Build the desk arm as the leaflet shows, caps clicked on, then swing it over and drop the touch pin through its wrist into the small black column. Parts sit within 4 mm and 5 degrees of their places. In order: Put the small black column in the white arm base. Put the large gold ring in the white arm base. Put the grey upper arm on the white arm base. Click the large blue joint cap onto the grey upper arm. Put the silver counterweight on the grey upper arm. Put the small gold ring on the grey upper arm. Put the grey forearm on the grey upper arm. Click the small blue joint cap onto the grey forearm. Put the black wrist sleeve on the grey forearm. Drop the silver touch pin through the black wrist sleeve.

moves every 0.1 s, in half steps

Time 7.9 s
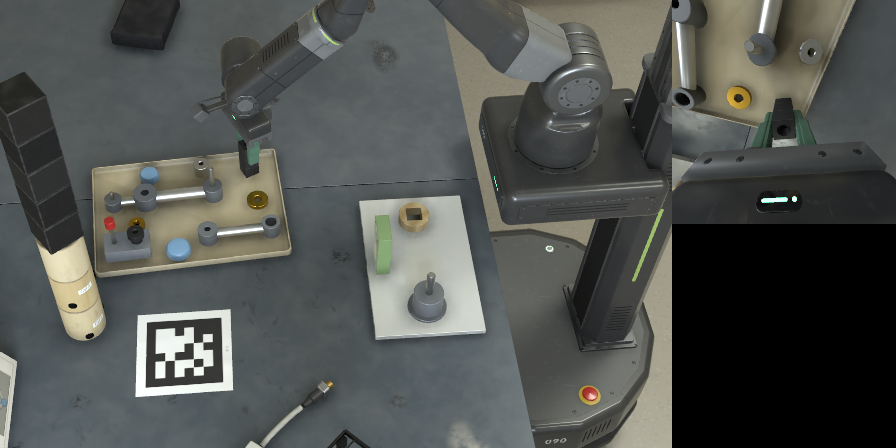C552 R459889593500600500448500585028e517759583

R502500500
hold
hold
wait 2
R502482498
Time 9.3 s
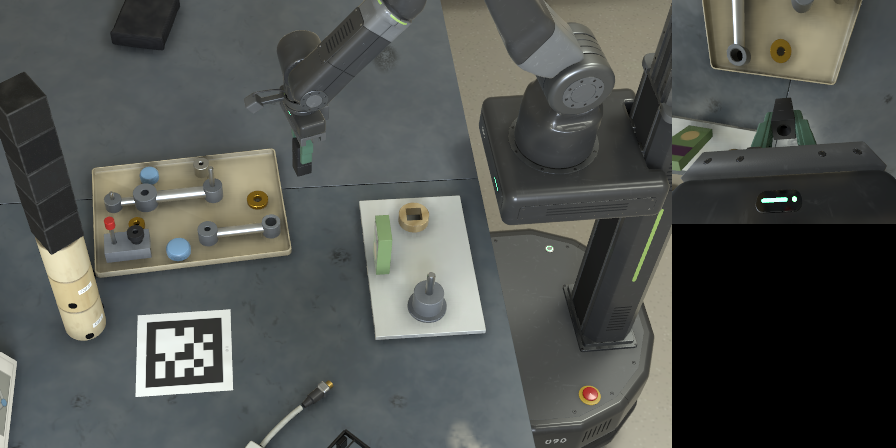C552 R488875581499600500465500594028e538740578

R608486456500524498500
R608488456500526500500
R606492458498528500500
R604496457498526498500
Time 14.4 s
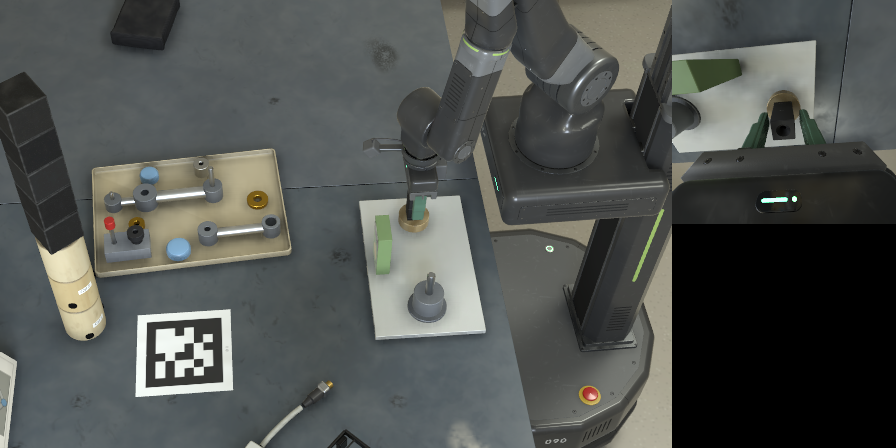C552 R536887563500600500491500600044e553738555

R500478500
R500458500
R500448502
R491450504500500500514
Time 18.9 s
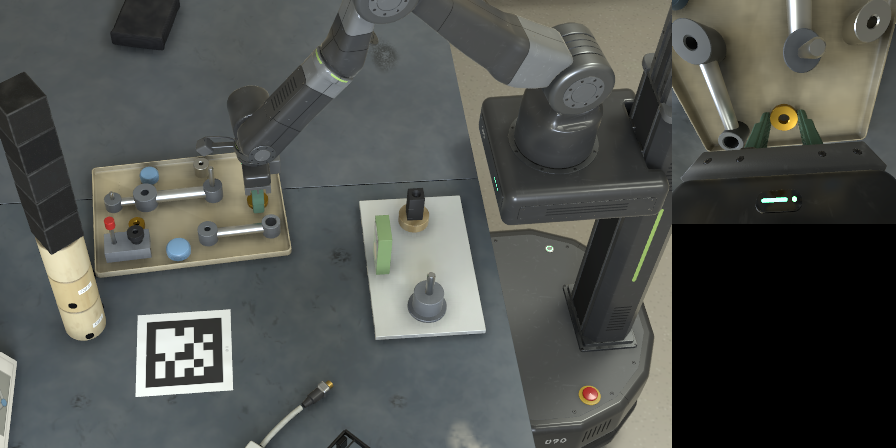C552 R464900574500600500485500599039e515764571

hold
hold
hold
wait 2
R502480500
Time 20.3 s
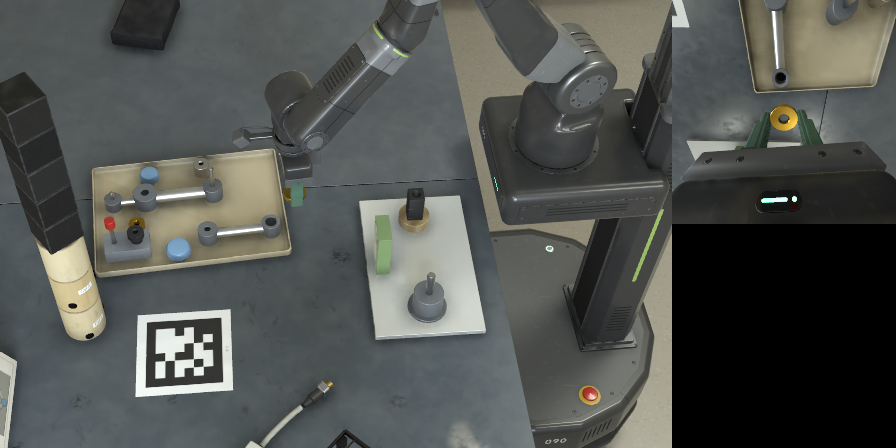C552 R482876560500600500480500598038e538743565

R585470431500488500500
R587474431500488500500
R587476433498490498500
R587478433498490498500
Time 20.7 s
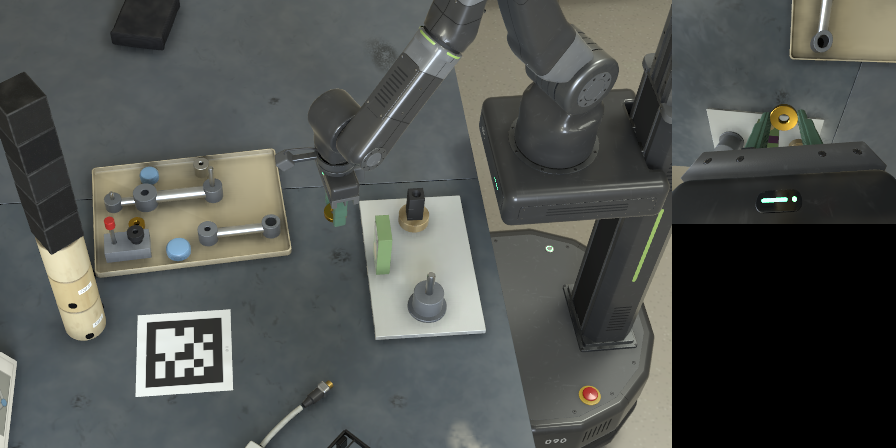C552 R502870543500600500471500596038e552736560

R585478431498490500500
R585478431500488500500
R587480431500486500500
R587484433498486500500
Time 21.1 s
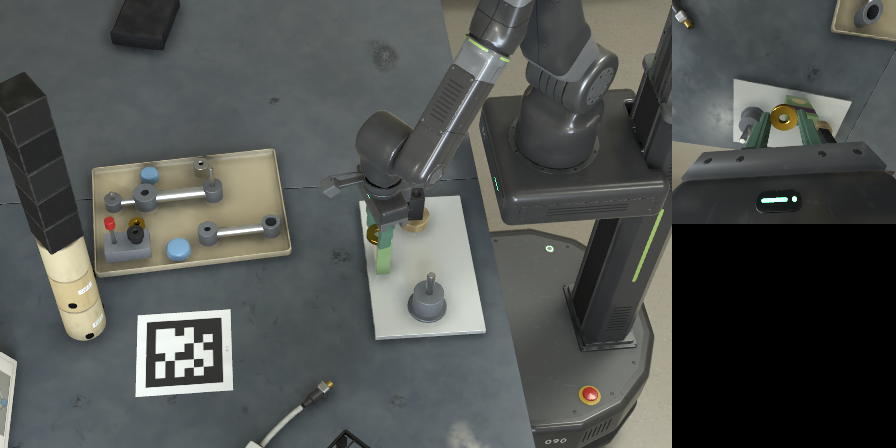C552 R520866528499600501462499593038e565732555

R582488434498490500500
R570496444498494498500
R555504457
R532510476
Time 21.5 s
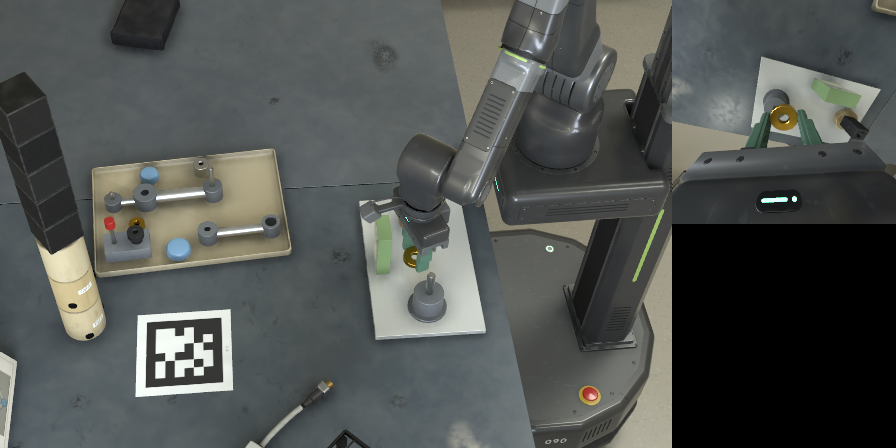C552 R534866517500600500458500591038e574731552

R512510490
R502506498
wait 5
R500500502
hold
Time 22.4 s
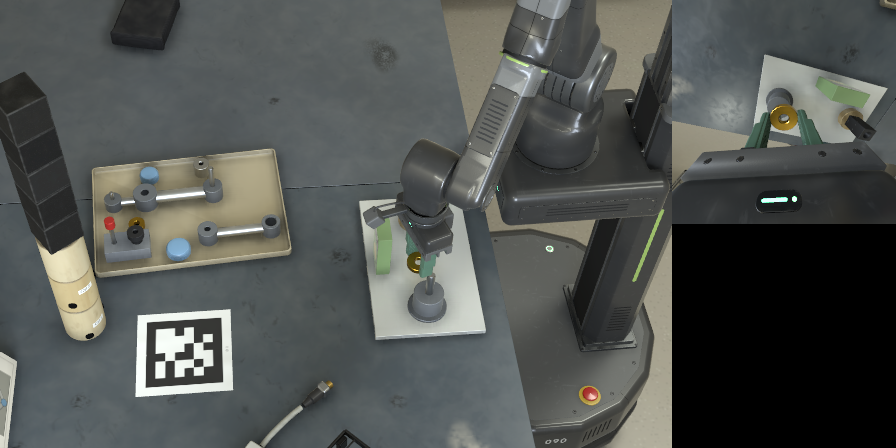C552 R535867516500600500459500591038e574732550

hold
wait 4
R512502501
R525506499
R529512498
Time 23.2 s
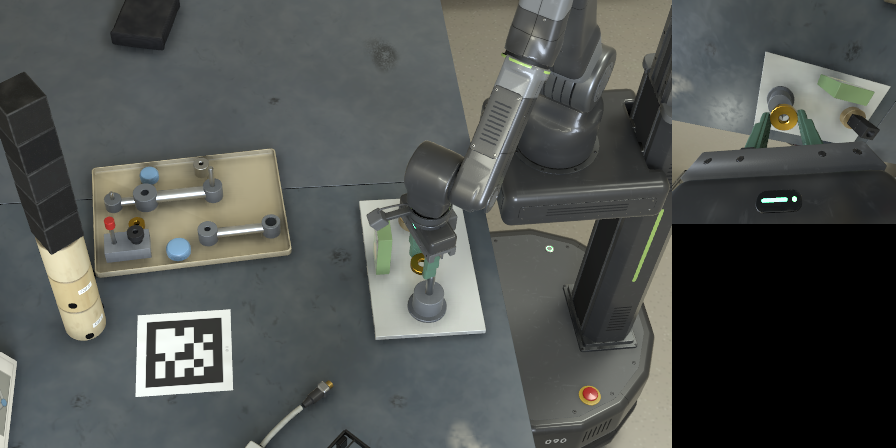C552 R537868516500600500459500591038e575732549

R525514499
R515516499
R506518501
R503520503
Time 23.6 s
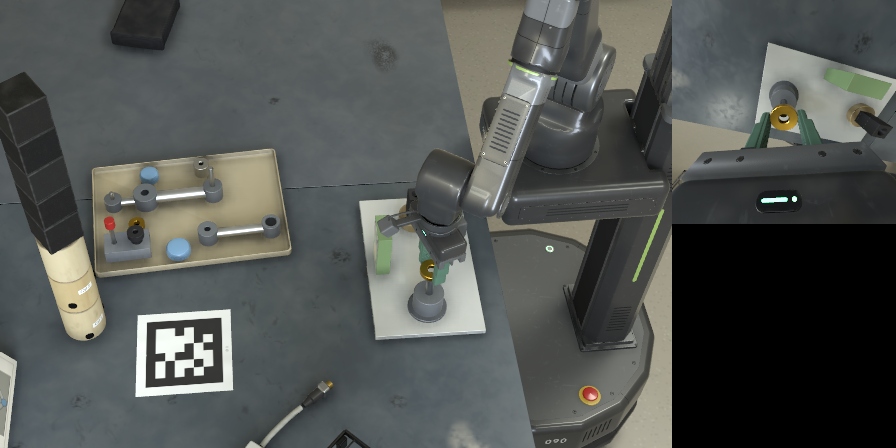C552 R540872516500600500459500591038e575733546

R502522502
R500524502
R500528502
R502530502
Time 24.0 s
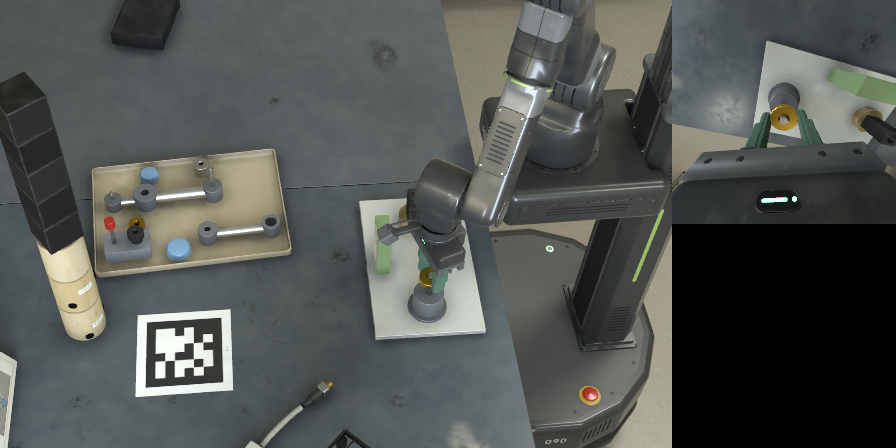C552 R540877516500600500459500591038e573736542

R502532502
R502532502
R500528502
R500520502
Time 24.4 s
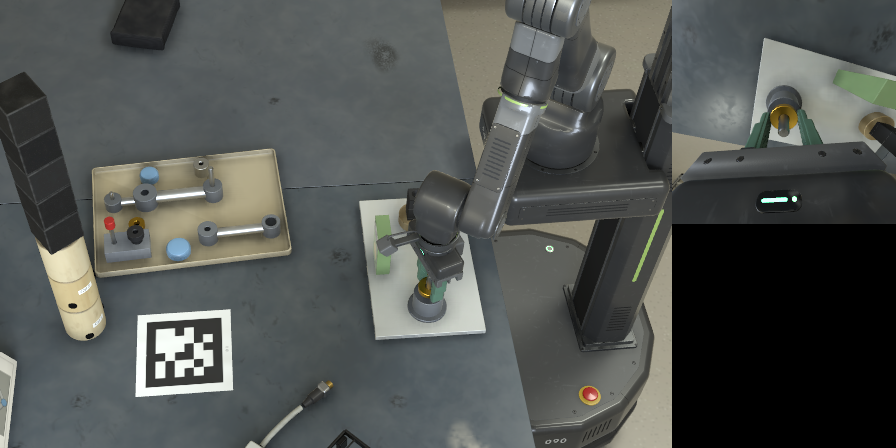C552 R540884516500600500459500591038e570740536

R500512502
hold
hold
R502500502500500500518
hold
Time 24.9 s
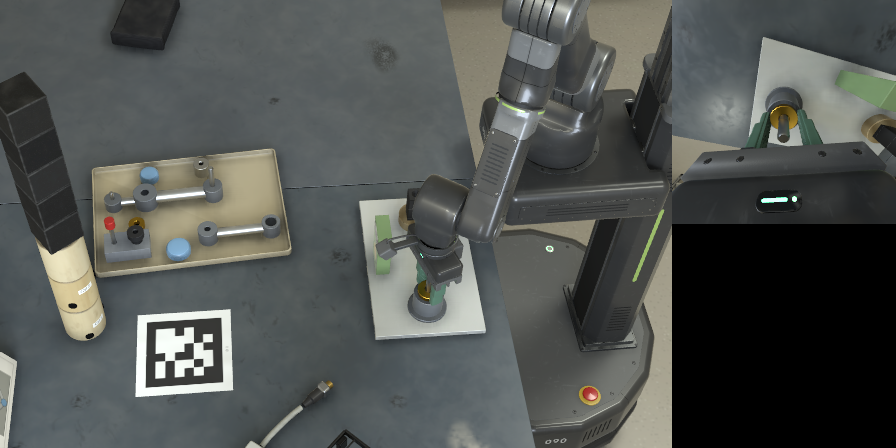C552 R540886516500600500459500591038e569741535

hold
hold
hold
hold
R500480502
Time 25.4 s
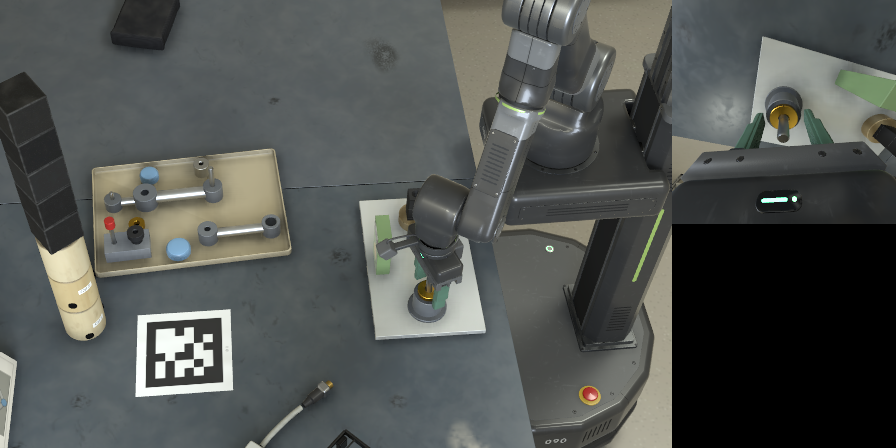C552 R540886516500600500459500591056e569741535

R495456503
R484434509
R470424516
R449428526
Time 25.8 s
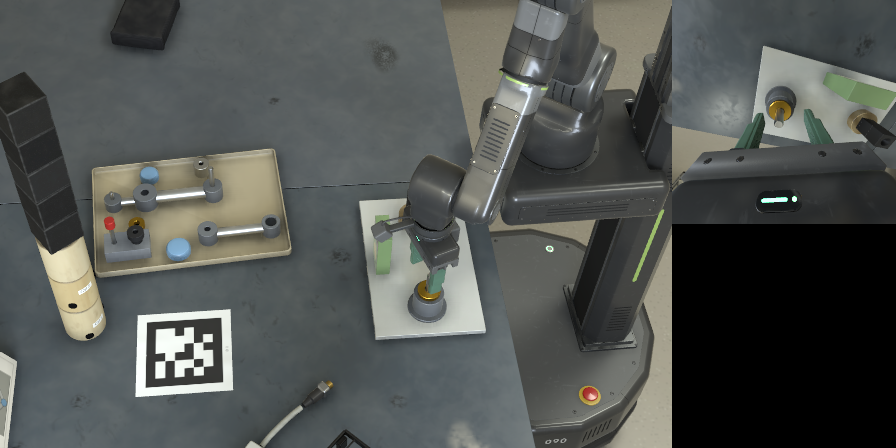C552 R537874517500600500459500591056e572734545

R429442533
R411462540
R400480545502498502500
R397496547
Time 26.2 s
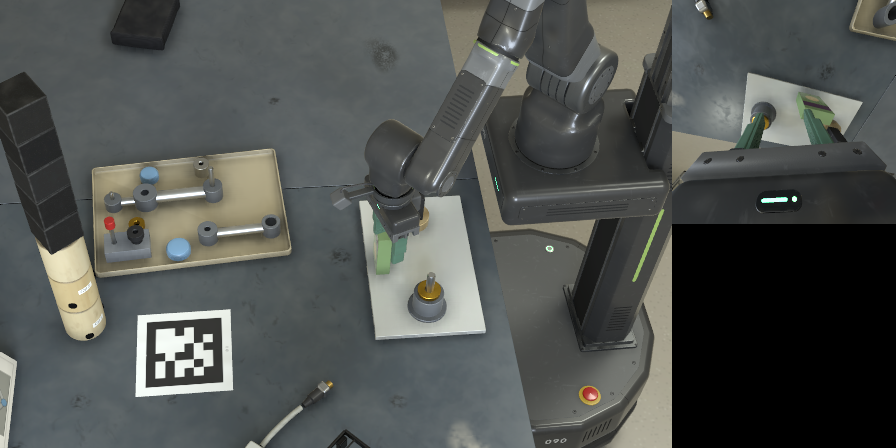C552 R519865525500600500458500591056e566732554

R397506547500498500500
R397512547500498500500
R397514549
R397516547502498502500
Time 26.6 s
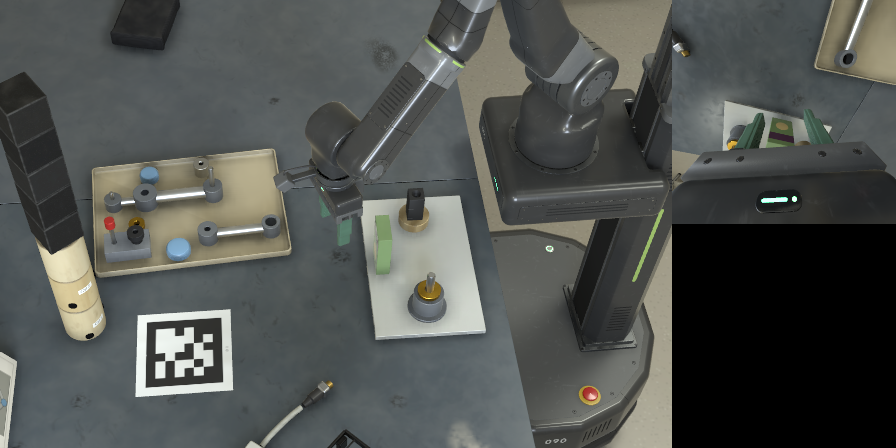C552 R497867535501600500457501590056e552737556

R397516547
R397516547500498502500
R399514547
R399514547500498500500
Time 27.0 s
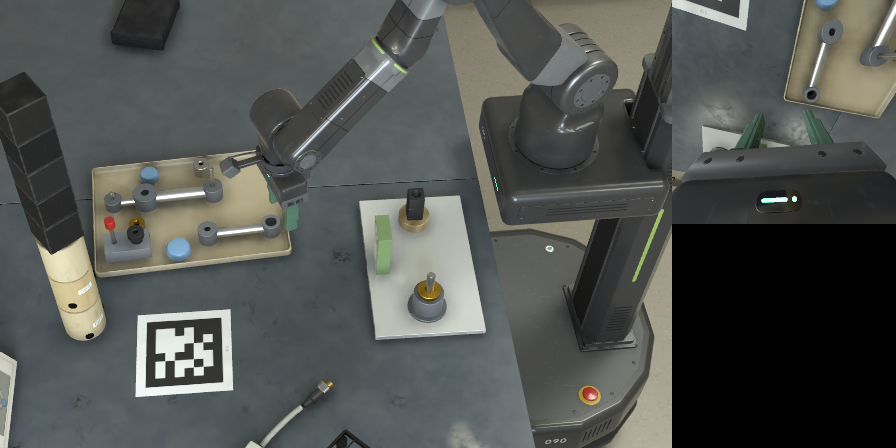C552 R475871545500600500456501590056e538745559

R400514545
R400516545502498502500
R399514547
R399514547500498502500
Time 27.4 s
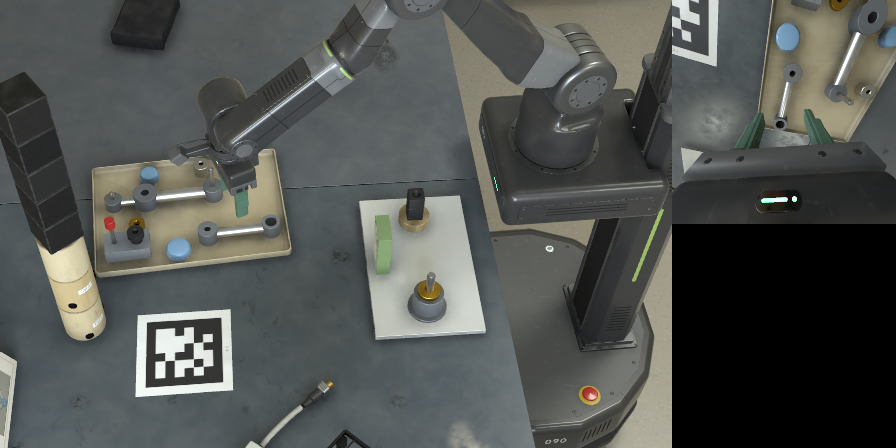C552 R453874554500600500454500589056e524756563

R397516547
R400518545500498500500
R400518545
R402520544500498502500
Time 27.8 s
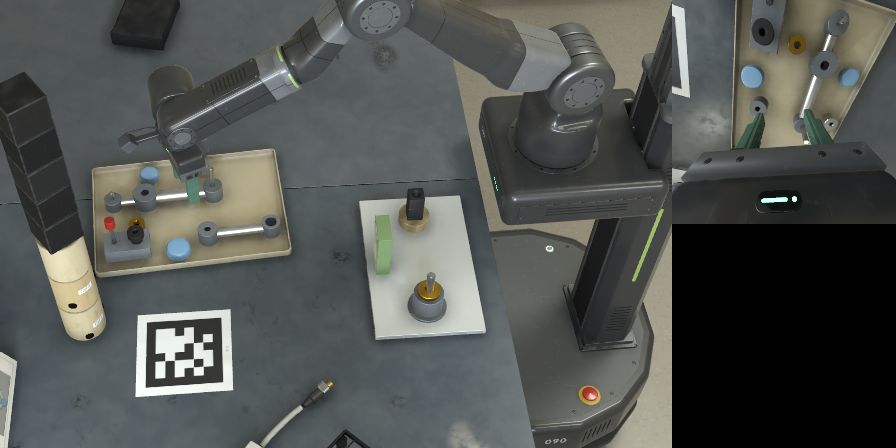C552 R434877563501600500453501588056e510772568

R407524543
R422528536
R443528528
R468522515
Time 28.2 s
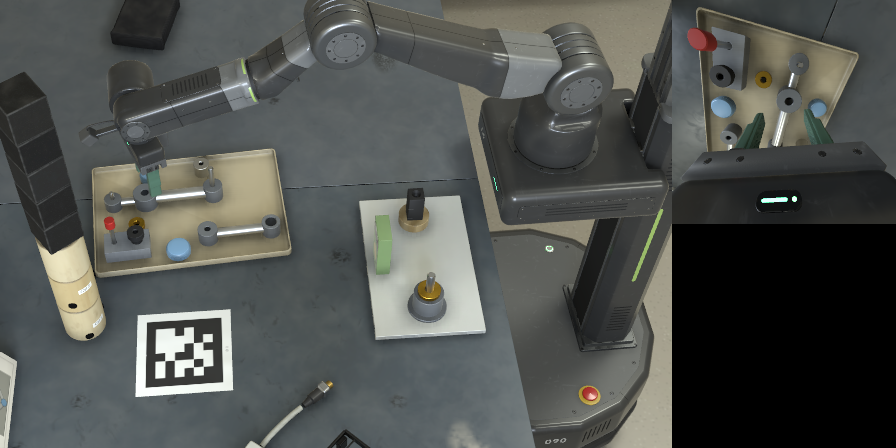C552 R414884572501600500453501588056e500791572

R487514505
hold
hold
R502500500
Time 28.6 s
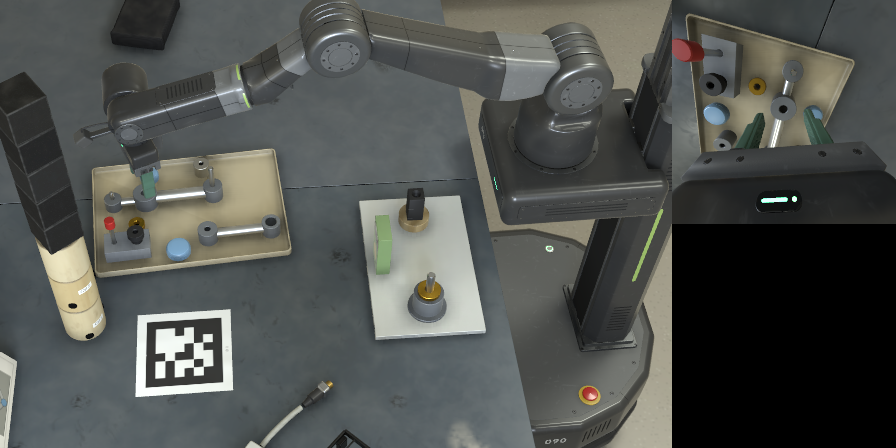C552 R412886573500600500453500588056e499794573

hold
hold
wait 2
R502496498
hold
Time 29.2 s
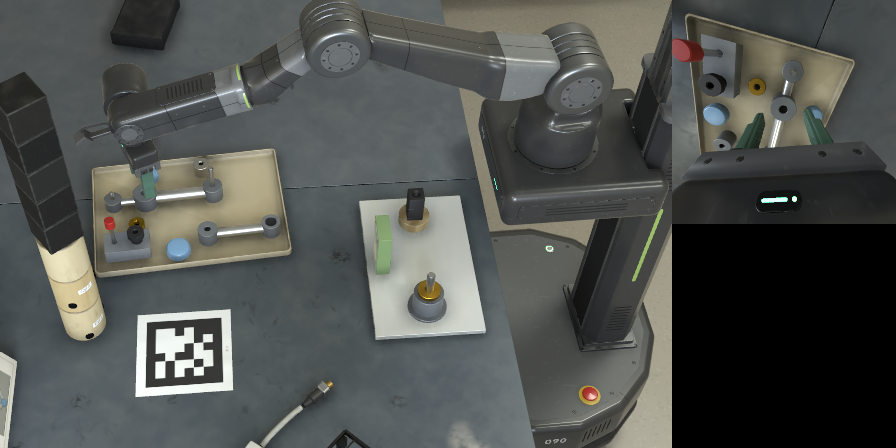C552 R412886572500600500453500588056e499794573

hold
hold
R502512500
R502528500
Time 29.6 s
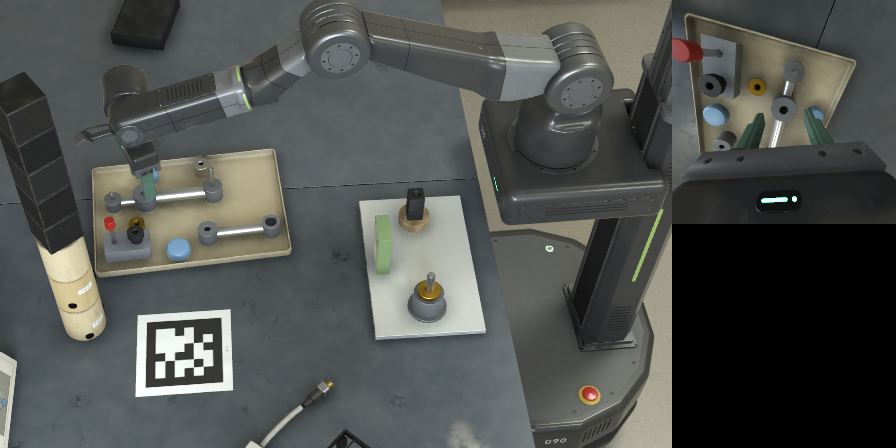C552 R412888572500600500453500588056e499794572

R502540500
R502540500
R504538501
R502532500
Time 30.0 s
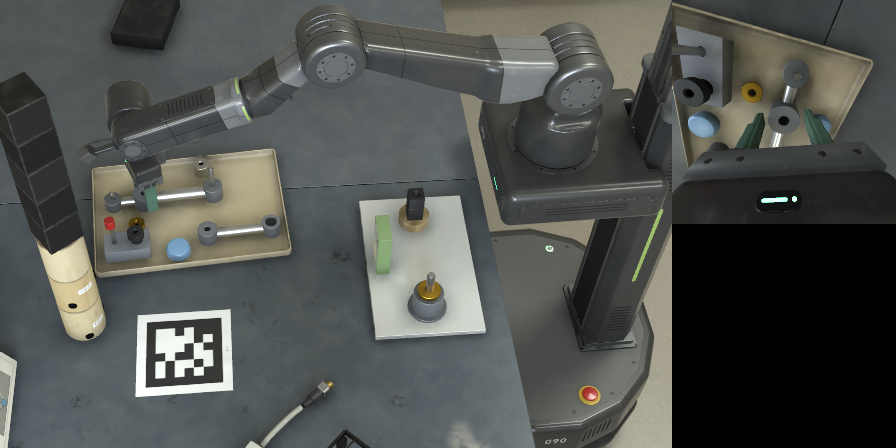C552 R412897572500600500453500588056e497799572

R502520500
R502510500
hold
hold
R502498500500500500460
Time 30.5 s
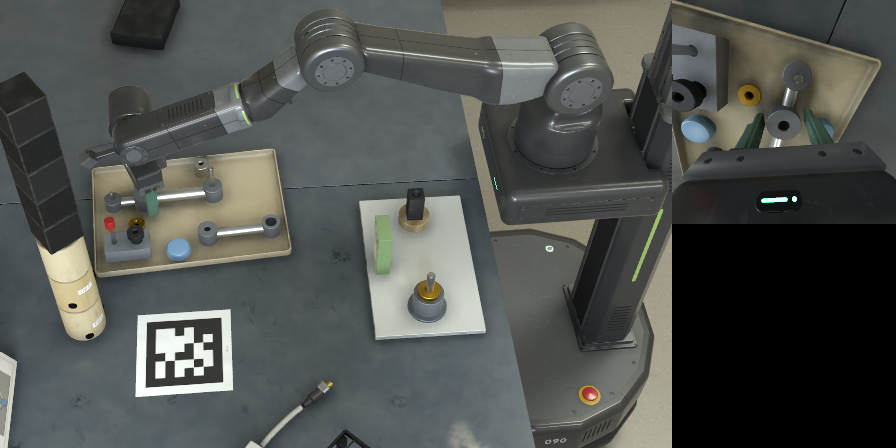C552 R412899572500600500453500588056e497801572

R502498500500500500460
R502498500500500500460
R502498500500500500460
R502498500500500500490
R502498500500500500490
R502498500500500500490
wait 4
R502478500
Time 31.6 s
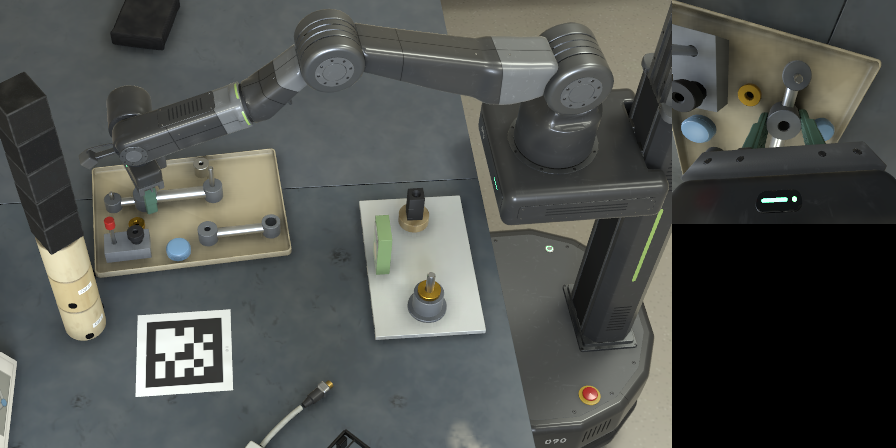C552 R412899572500600500453500588043e497801572

R507458497
R523440491
R541436480
R565438467
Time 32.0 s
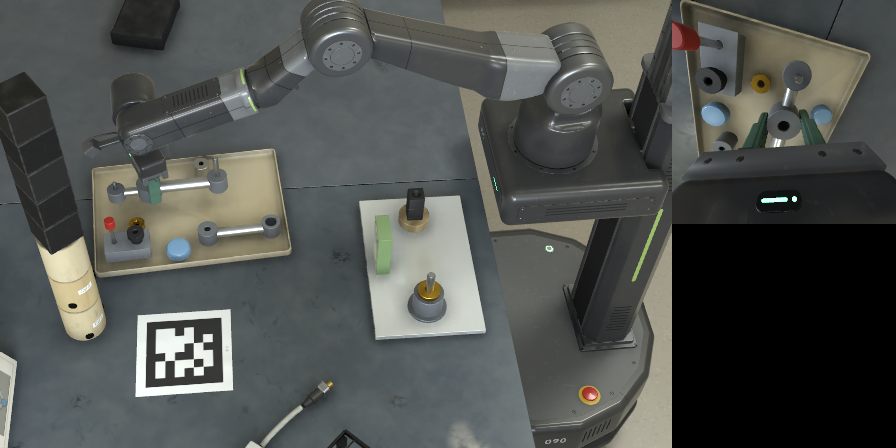C552 R416888570500600500453500588043e501790571

R585446457500496500500
R596456454500484500500
R601462453500474498500
R601470453500474498500
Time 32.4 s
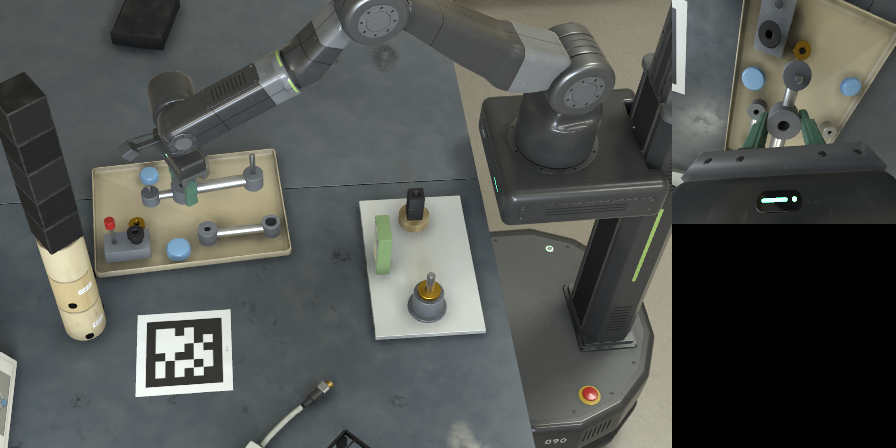C552 R436879561499600500444500583043e513769566

R601472453500478498500
R603474451500482498500
R603474451500484498500
R603476451500484500500
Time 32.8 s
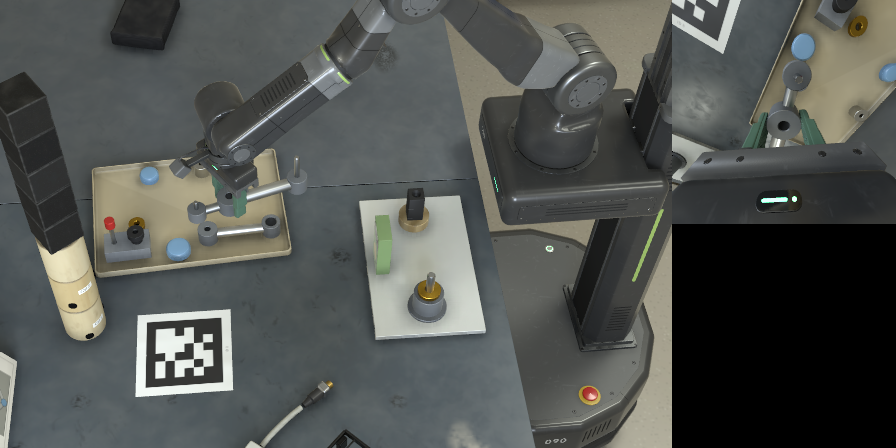C552 R457874550500600500433500574043e527754561

R603476451500484500500
R603476451500484498500
R601476451500484498500
R601476451500484498500
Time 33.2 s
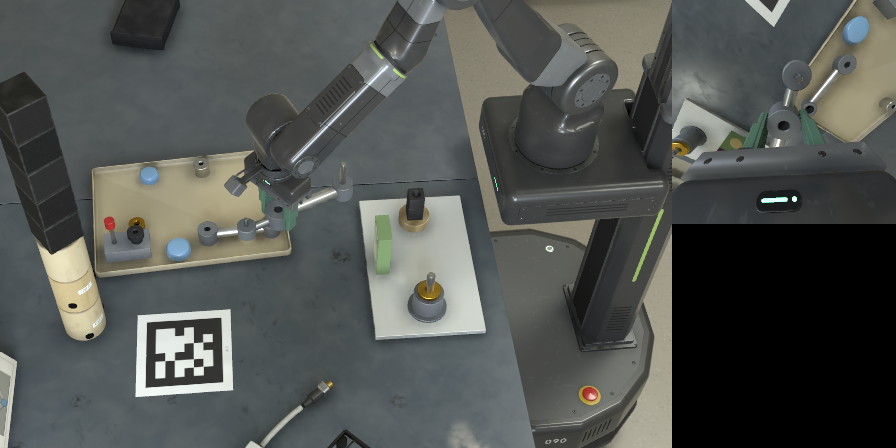C552 R479869539500600501424499565043e541744557

R603474451498484500500
R603474453498484498500
R603476453500484498500
R603476451500484498500
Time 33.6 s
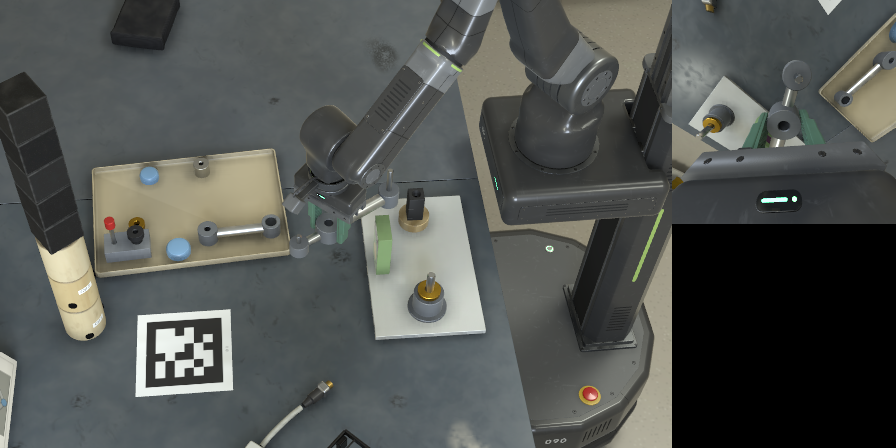C552 R500864529500600500417500556043e556736555

R603476451500482500500
R603480453498476500500
R601484453498472498500
R599492452500480498500
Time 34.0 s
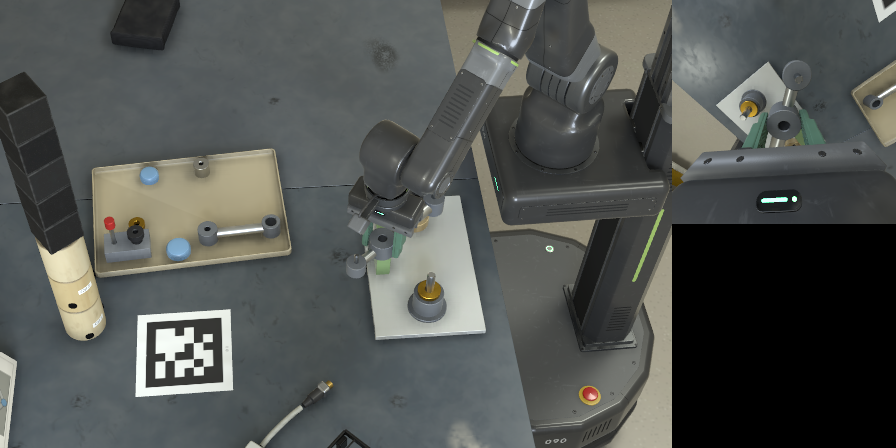C552 R522861518499600500409500541043e570731554

R596502454500490498500
R578516464
R553524475
R527526488
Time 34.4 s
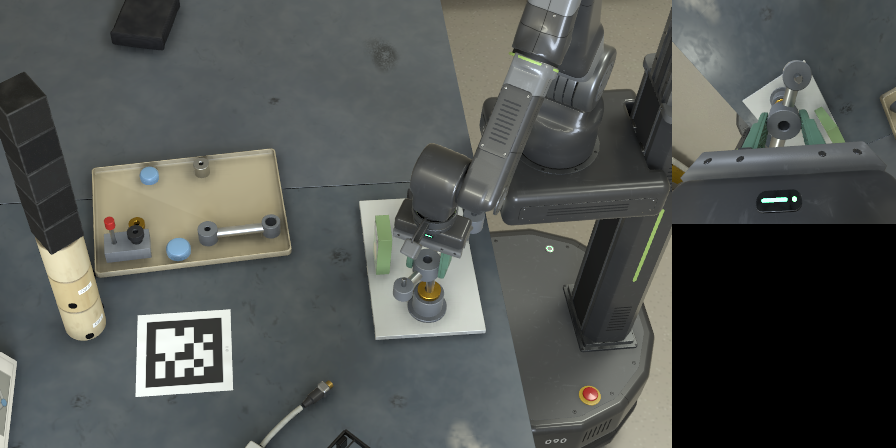C552 R537863511500600500407500537043e577731550

R511518496
R502508500
hold
R500498502
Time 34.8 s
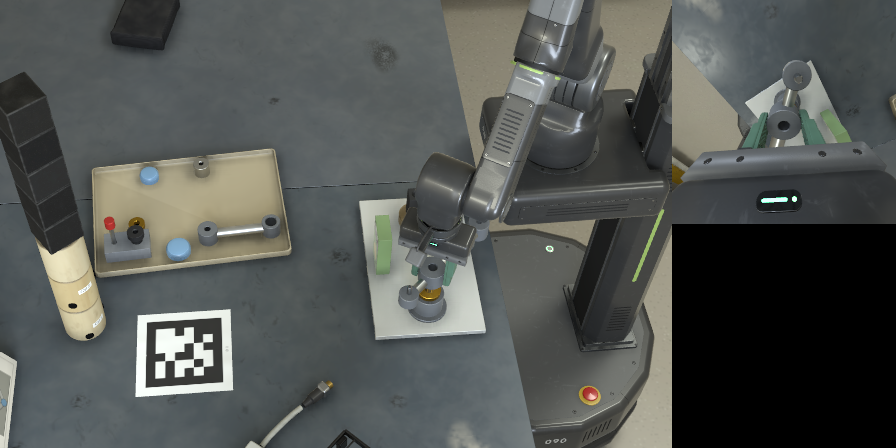C552 R539866509500600500407500537043e577732547

hold
hold
hold
R500498502
hold
R499498504
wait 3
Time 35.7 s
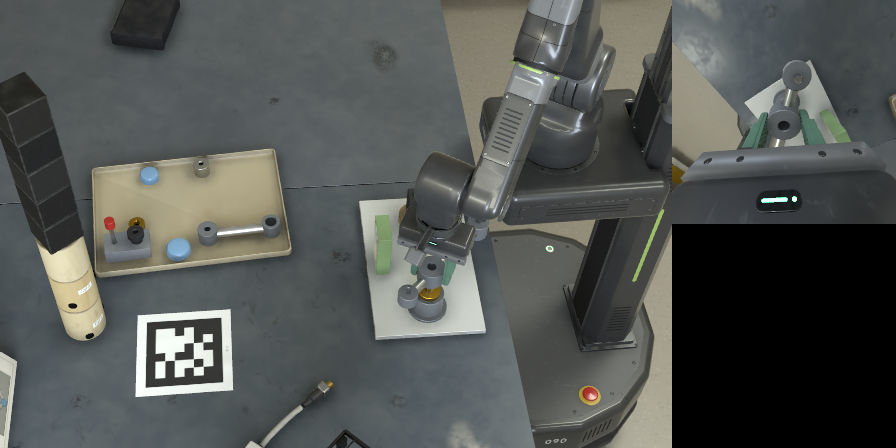C552 R539866510500600500407500537043e577732548

hold
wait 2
R503504515
R506510528
R507514532
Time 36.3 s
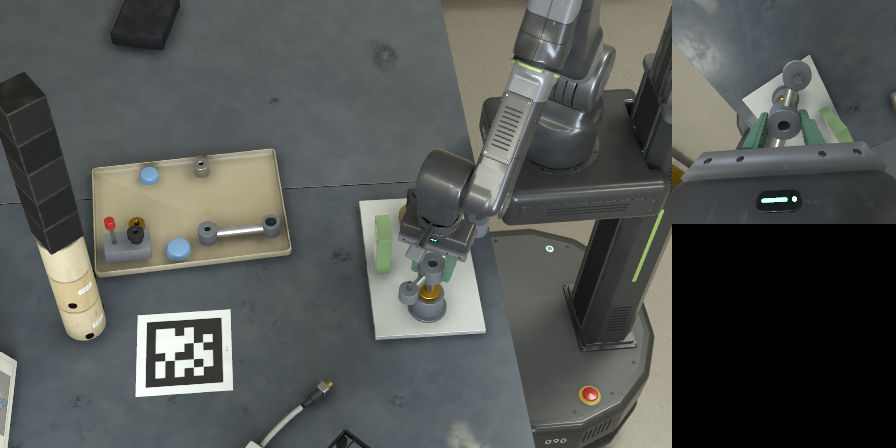C552 R540868513500600500407500537043e577732548

R507516526
R504518517
R502520509
R501522504
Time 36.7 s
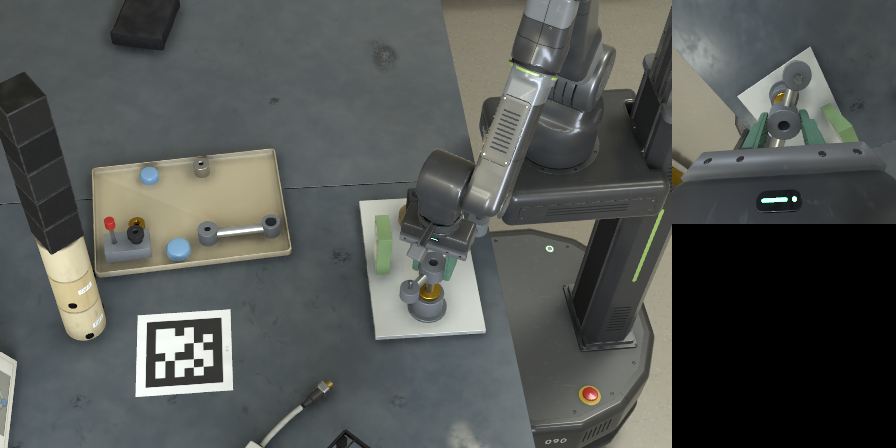C552 R541872516500600500407500537043e575733547

R500522502
R500526502
R502530502
R502534502
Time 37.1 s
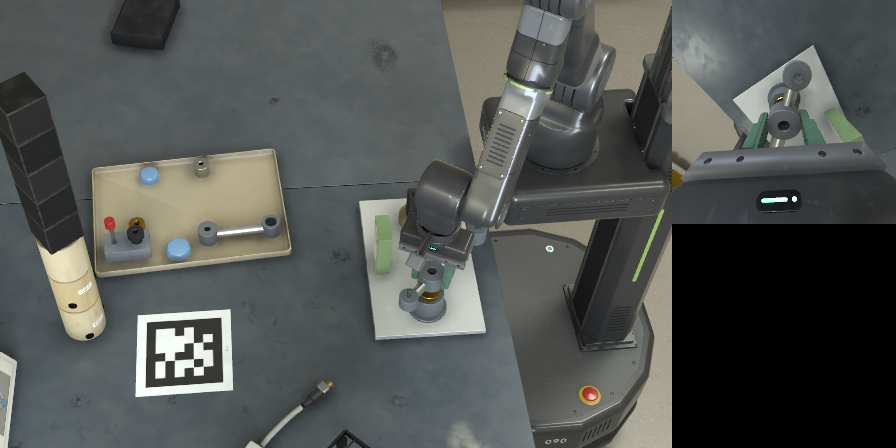C552 R540878516500600500407500537043e573736542

R500532502
R500522502
R502512502
hold
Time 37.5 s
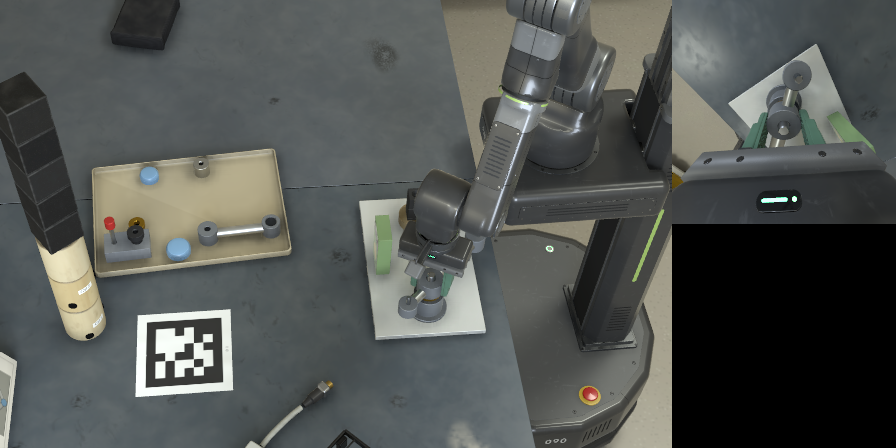C552 R541883516500600500407500537043e570739537

hold
R500502502500498500517
hold
R500502502500500500500
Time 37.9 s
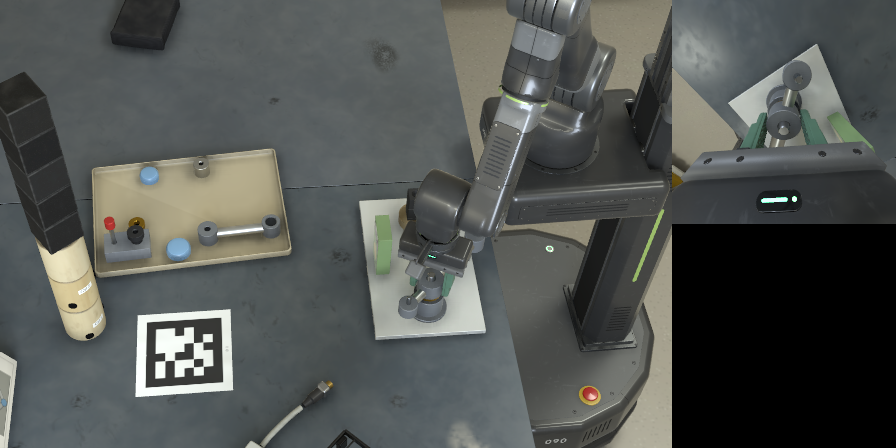C552 R540883516500600500407500536057e570739537

hold
hold
hold
R502480502
R502460502
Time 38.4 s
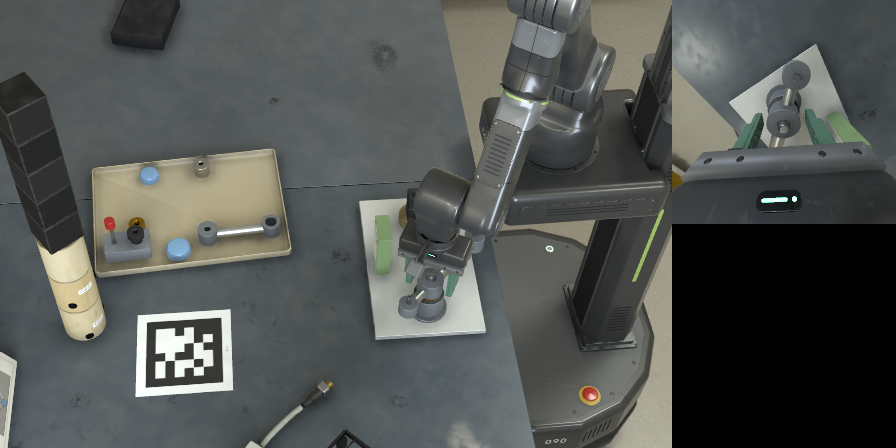C552 R540881516500600500407500537060e571739538

R500448502
R493448503500500500496
R474456508
R452468514
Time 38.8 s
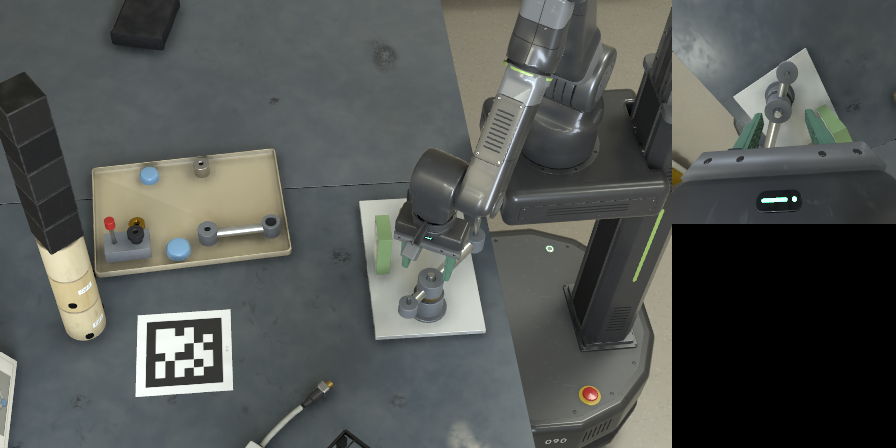C552 R538872516500600500407500537060e574733547

R428482521
R408494527
R397502528
R395508528
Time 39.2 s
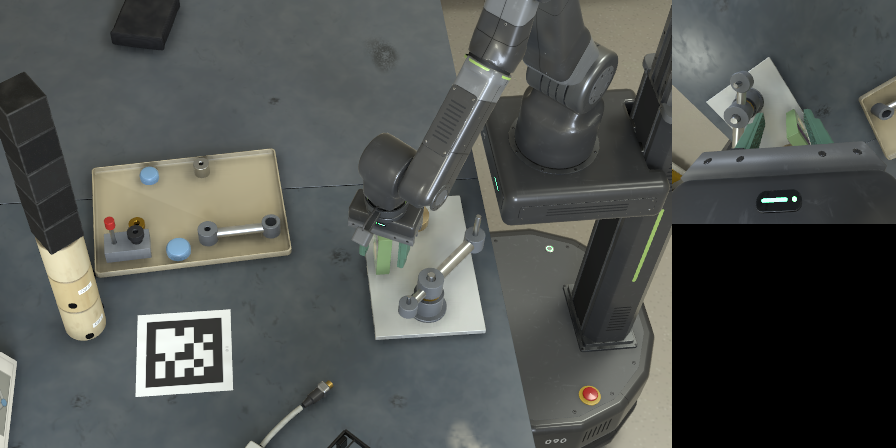C552 R520870521501600500407501537056e564735549

R397512528
R397514528
R397514528
R397516530
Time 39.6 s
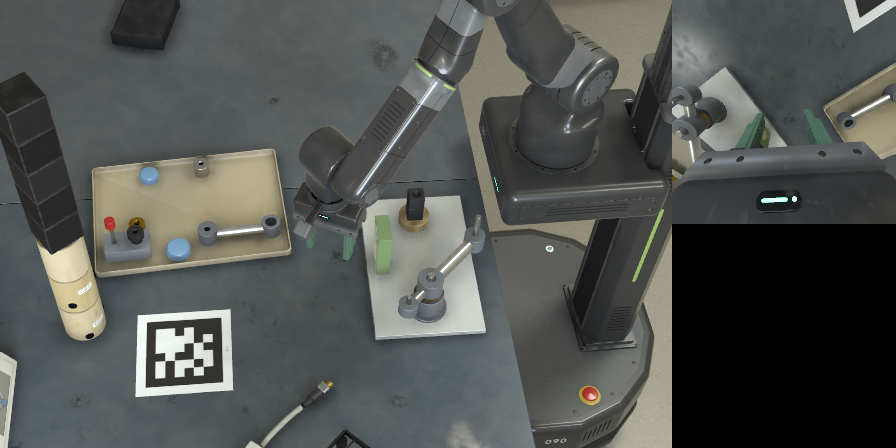C552 R495873528501600500407501537056e550741550

R397516528
R397516528
R397516528
R399516529
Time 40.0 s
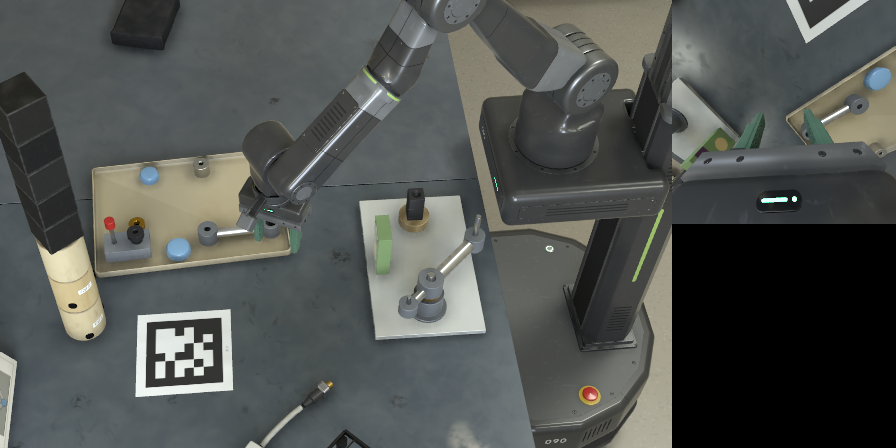C552 R473877534501600500407501537056e536751552

R399516529
R399516529
R400518527
R400520527
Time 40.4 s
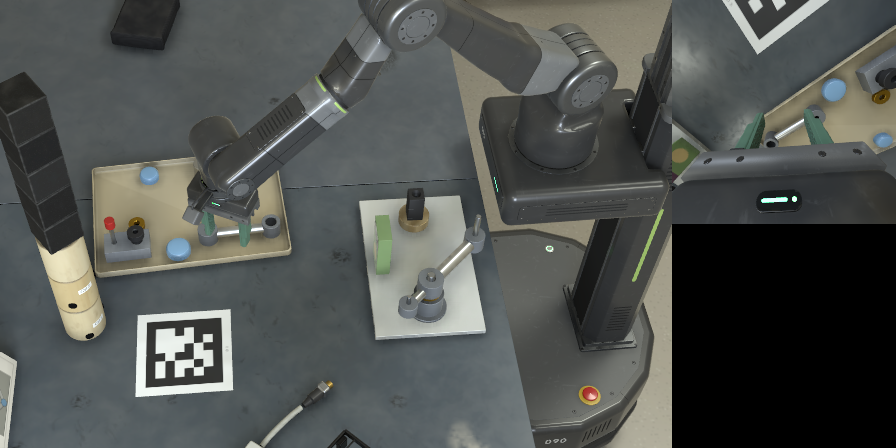C552 R451881539501600500407501537056e523762554

R402522527
R406524526
R424528520
R445528517
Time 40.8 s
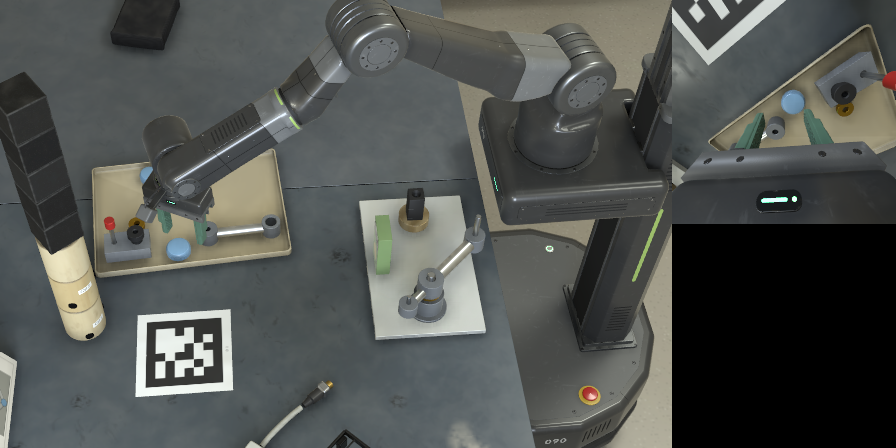C552 R433887544501600500407501537056e511778557

R471520510
R489512506
hold
hold
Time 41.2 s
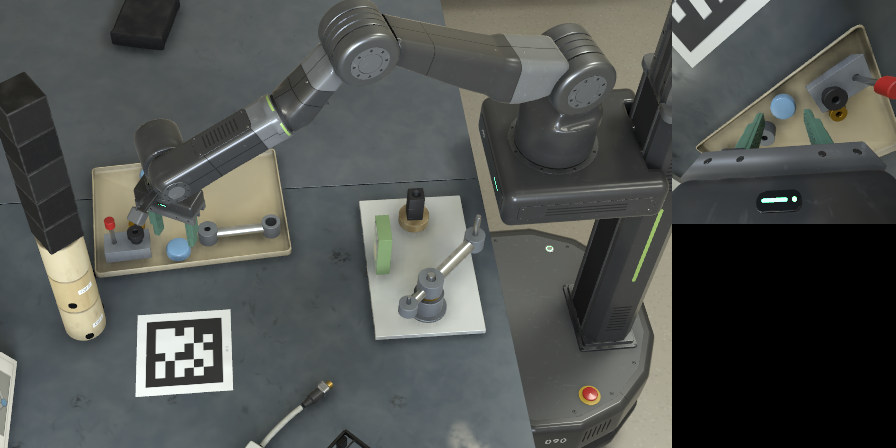C552 R430890545501600500407500537056e508783557

hold
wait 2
R504498499
hold
hold
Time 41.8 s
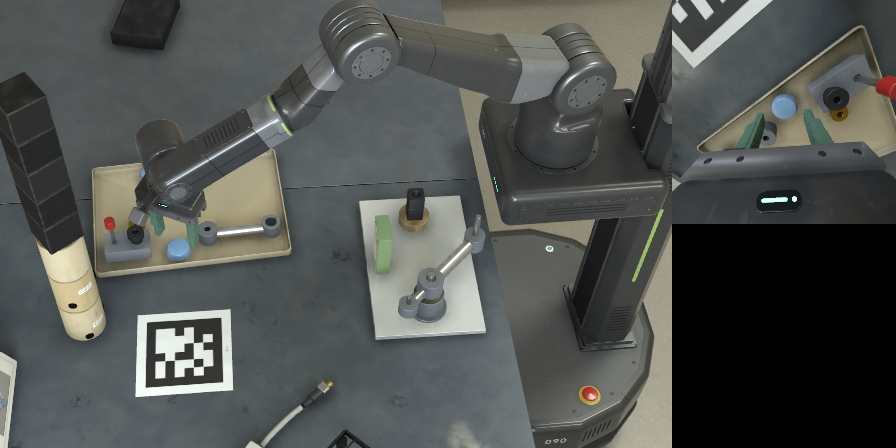C552 R430890545500600500407500537056e508782557

hold
R500514502
R500532502
R502542500
R502538500
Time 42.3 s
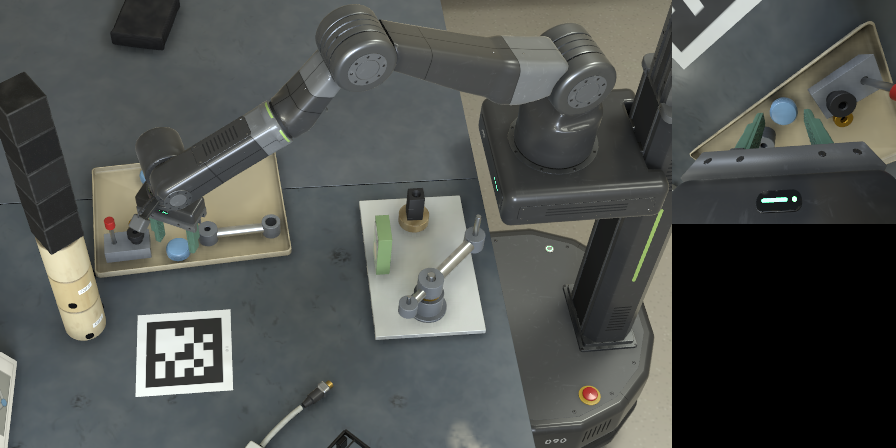C552 R430894545501600500407500537056e507786556

R502526500
R502514502
hold
R502500500
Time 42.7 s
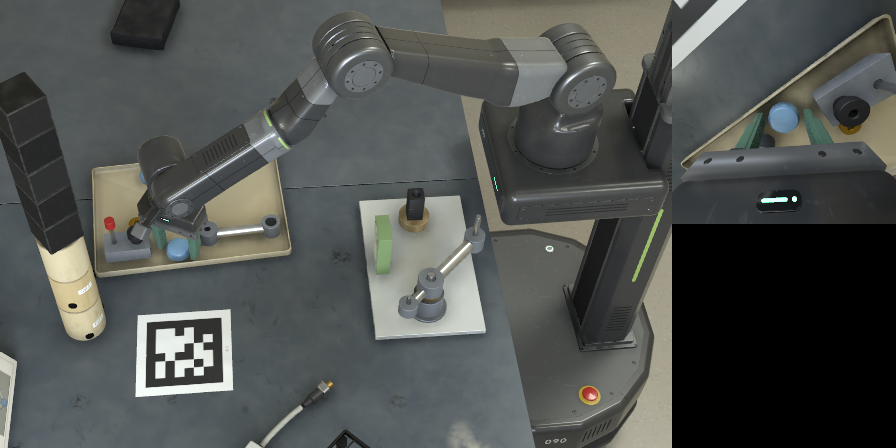C552 R430900545500600500407500537056e506788556

R502498500500500502460
R502498500500500502460
R502498500500500500460
R502498500500500500460
